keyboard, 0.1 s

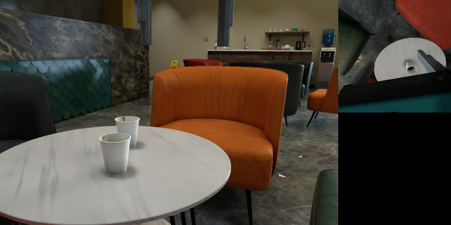R 25 -22 409, 0 100 0, -93 0 -36, 110. Camera 818, 0 21 98, 100 -1 0

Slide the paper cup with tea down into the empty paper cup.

> a1 w1
